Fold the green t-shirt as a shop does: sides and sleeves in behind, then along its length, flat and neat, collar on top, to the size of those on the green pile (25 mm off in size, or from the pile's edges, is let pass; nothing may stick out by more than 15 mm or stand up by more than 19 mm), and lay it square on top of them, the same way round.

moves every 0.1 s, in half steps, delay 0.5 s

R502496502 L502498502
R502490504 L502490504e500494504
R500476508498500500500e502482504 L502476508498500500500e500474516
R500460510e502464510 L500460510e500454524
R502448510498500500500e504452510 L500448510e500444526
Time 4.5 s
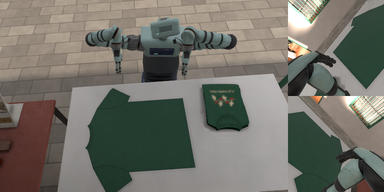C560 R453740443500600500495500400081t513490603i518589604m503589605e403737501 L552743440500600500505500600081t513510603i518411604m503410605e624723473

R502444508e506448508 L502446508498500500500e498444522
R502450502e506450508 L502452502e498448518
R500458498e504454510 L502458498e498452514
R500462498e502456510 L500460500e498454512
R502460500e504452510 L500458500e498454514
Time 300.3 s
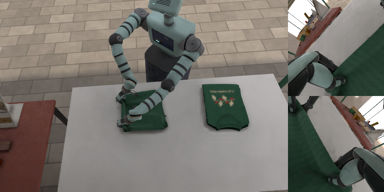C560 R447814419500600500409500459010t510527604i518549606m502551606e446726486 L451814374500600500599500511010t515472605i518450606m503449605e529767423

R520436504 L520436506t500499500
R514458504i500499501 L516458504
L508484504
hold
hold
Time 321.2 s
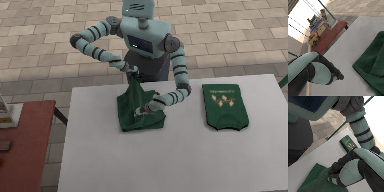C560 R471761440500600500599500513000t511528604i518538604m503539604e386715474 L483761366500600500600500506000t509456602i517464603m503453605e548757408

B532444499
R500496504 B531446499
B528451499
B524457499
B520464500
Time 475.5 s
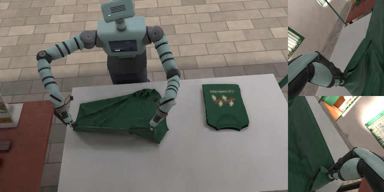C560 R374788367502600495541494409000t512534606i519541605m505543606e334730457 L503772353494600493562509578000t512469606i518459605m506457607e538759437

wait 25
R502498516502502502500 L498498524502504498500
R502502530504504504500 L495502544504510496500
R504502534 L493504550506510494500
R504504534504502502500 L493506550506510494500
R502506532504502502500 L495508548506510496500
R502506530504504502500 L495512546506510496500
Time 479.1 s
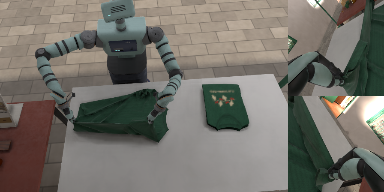C560 R375789375500600498538498408000t512534606i519541605m505543606e332728461 L501775365499600497569503572000t512469606i518459605m506457607e544764441

R502516526504500502500 L495526542504508498500
R504518526504502500500 L497528540504508498500
R504518524504502500500 L499530536504508496500
R502518522504500502500 L498530534504506496500
R502518522504500502500 L498530534502506498500
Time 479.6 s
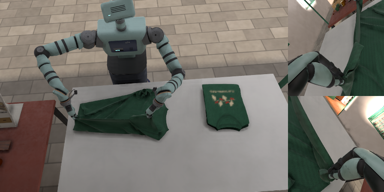C560 R375793383499600501536502407000t512534606i519541605m505543606e330727464 L499780377502600501575498566000t512469606i518459605m506457607e549769446

R502520522 L498534532502506498500
R502520520502500502500 L498536530504506498500e498528518
R502522520504500502500 L498538528504508498500
R502522516 L500536524502506498500
R502512510502500500500 L500520516
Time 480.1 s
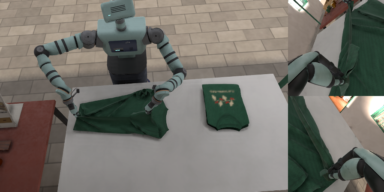C560 R376799389498600505536506407000t512534606i519541605m505543606e329728466 L498788387505600503579494561000t512469606i518459605m506457607e552775452

R500502506 L500504506500502500500
L502498502
hold
hold
L500496502
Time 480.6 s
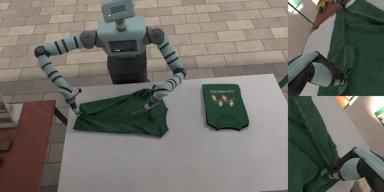C560 R376805394497600508535508407000t512534606i519541605m505543606e329730467 L498799394507600505582491556000t512469606i518459605m506457607e553782458

hold
R500498500
hold
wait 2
R502498502 L500498500
R504504500 L494504494
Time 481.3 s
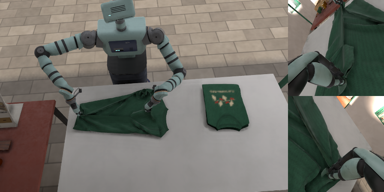C560 R376806395497600508535509407000t512534606i519541605m505543606e328730467 L498800395507600505583491555000t512469606i518459605m506457607e554782459

R506510498498500500500 L488510488500502500500
R508514498 L486512488498502502500
R508514500 L488514492498502502500
R506514502498500500500 L490514496
R504514504 L492514498498502500500
R504512506498500498500e506504490 L494512500498504500500
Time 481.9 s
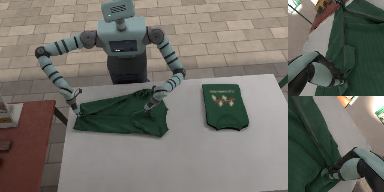C560 R376807394496600508536509407000t512534606i519541605m505543606e329731466 L497801394507600505583491555000t512469606i518459605m506457607e553782458

R504512508498500498500e502504496 L496512504498504502500
R504510510 L496514510
R502510512498500500500 L496514516498504502500
R502506510 L498514518
L500512518500504502500
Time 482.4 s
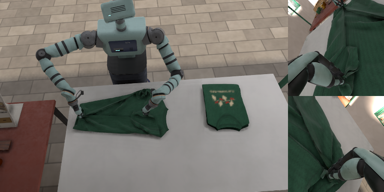C560 R378812394497600507536507407000t512534606i519541605m505543606e329734465 L494805391507600504584492553000t512469606i518459605m506457607e549785457

L502512520
L502508520500504500500
L502508522
L502508522500502500500e500514516
L502504522500504500500e500512516
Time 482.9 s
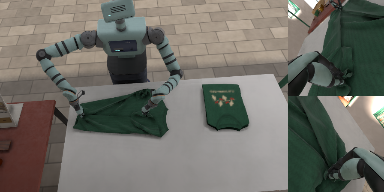C560 R378815396498600505536506407000t512534606i519541605m505543606e329735465 L492810394505600503586494551000t512469606i518459605m506457607e549788460

L502504522
L502500514
hold
hold
hold
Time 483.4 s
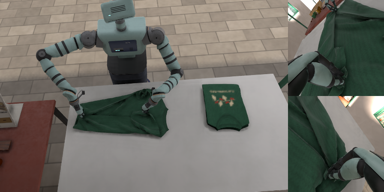C560 R378815396498600505536506407000t512534606i519541605m505543606e329735465 L493813400505600503587495548000t512469606i518459605m506457607e550791465

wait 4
L498496508
L496494514
L494494516
L494494516500502502500
L494496516
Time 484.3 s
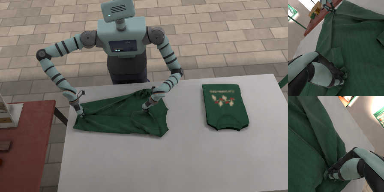C560 R378815396498600505536506407000t512534606i519541605m505543606e329735465 L493813402505600503588494547000t512469606i518459605m506457607e551792467

L496498516
L496500514
L496502514
L494504514
L494506514
